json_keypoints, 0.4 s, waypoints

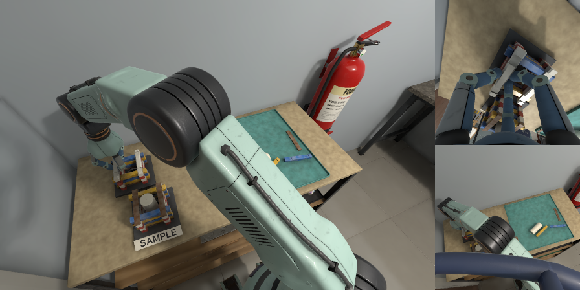R 502 363 986, 0 7 -100, 0 -100 -7, 14, tips 0 -20 147, 9 8 145, -10 8 145. Base. Head -22 51. Camera 43 182 1533, 59 -23 -77, -37 -93 0
{"arm": {"points": [501.7, 354.2, 1105.9, 501.9, 379.4, 987.4, 501.8, 345.8, 985.0], "thumb": [0.0, -20.1, 146.9], "index": [9.0, 7.7, 144.8], "middle": [-9.8, 7.9, 144.6]}, "base": [0.0, 0.0, 0.000], "head": [-0.378, 0.886]}

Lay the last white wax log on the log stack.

{"arm": {"points": [503.9, 352.1, 1102.0, 502.3, 372.3, 983.3, 502.5, 352.4, 981.6], "thumb": [0.0, -13.5, 144.6], "index": [6.2, 3.3, 142.7], "middle": [-7.9, 4.6, 143.0]}, "base": [-0.2, 0.1, 0.000], "head": [-0.377, 0.885]}
